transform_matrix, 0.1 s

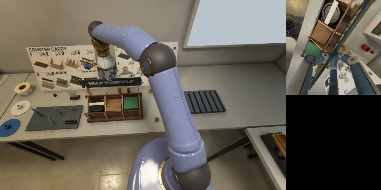R 523 298 230, -7 0 -100, 100 2 -7, 1, tips 0 -13 146, 6 4 145, -5 4 146. Base. Camera 14 147 742, 60 -3 -80, -5 -100 0
matrix: -0.024 0.997 -0.067 0.523 1.000 0.025 0.003 0.298 0.004 -0.067 -0.998 0.230; gripper: 0.001; thumb: 0.000 -0.013 0.146; index: 0.006 0.004 0.145; middle: -0.005 0.004 0.146
base: 0.000 0.000 0.000

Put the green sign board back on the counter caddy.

matrix: -0.025 0.997 -0.067 0.525 1.000 0.025 0.003 0.297 0.005 -0.067 -0.998 0.226; gripper: 0.005; thumb: 0.000 0.003 0.138; index: -0.012 -0.007 0.133; middle: 0.012 -0.007 0.133
